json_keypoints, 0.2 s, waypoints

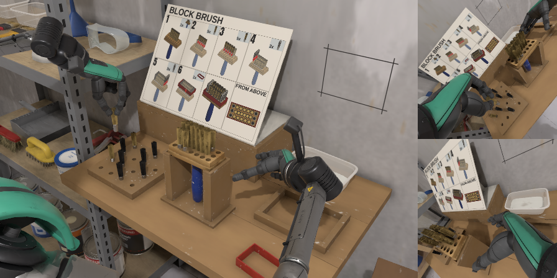R 615 -165 146, -19 86 -47, 98 13 -17, 96, tips 15 -12 123, 21 106 124, 4 106 125, -13 107 122, -28 104 102. L 505 151 234, 4 4 -100, -95 30 -2, 4, tips 15 -37 124, 24 -53 125, 6 -59 125, -10 -43 56, -22 -41 51. Base. Camera -27 -575 692, 66 54 -53, 63 -78 -1
{"right": {"points": [637.7, -268.7, 202.8, 557.9, -172.6, 156.4, 671.2, -158.1, 136.5], "thumb": [15.0, -12.0, 123.1], "index": [21.1, 105.7, 124.2], "middle": [4.0, 106.2, 125.3], "ring": [-12.5, 106.7, 121.6], "little": [-28.1, 104.4, 102.2]}, "left": {"points": [500.6, 146.2, 354.3, 494.1, 154.8, 234.2, 516.6, 147.6, 234.8], "thumb": [15.2, -37.4, 124.0], "index": [24.0, -52.9, 125.2], "middle": [5.8, -59.2, 125.0], "ring": [-10.0, -43.1, 55.8], "little": [-21.6, -41.5, 50.8]}, "base": [0.0, 0.0, 0.000]}

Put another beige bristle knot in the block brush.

{"right": {"points": [637.9, -268.9, 202.7, 558.0, -172.8, 156.3, 671.4, -158.3, 136.4], "thumb": [14.9, -11.9, 123.1], "index": [21.1, 105.6, 124.3], "middle": [3.9, 106.2, 125.3], "ring": [-12.6, 106.7, 121.6], "little": [-28.2, 104.3, 102.2]}, "left": {"points": [498.4, 106.3, 369.7, 497.2, 117.3, 249.8, 515.1, 108.3, 250.5], "thumb": [16.0, -47.6, 120.1], "index": [22.1, -48.6, 123.5], "middle": [5.6, -52.4, 122.1], "ring": [-10.1, -43.4, 55.6], "little": [-21.2, -41.5, 50.9]}, "base": [-0.1, 0.0, 0.000]}
